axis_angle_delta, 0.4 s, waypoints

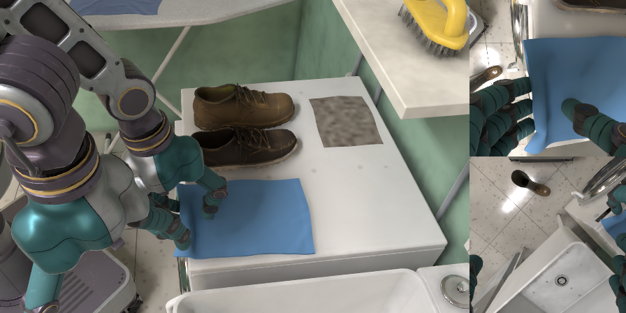R 693 49 1045, 0 0 -100, 0 100 0, 202, tips 0 -119 232, 37 116 235, 0 116 235, -37 116 235. L 620 283 887, 14 16 -98, 69 69 21, 40, tips 0 36 232, 37 -32 235, 0 -32 235, -37 -32 235. Camera 1023 -66 1622, -43 54 -73, 78 62 0

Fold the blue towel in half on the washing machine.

right position: 0.0 0.0 0.0; rotation: 0.36 -0.93 0.00 0.1; ring: 0.0 0.0 0.0
left position: -0.7 -0.7 -0.2; rotation: -0.79 0.61 0.04 0.1; gripper: 1.6; thumb: 0.0 -1.2 0.0; index: 0.0 1.4 0.0; middle: 0.0 1.4 0.0; ring: 0.0 1.4 0.0
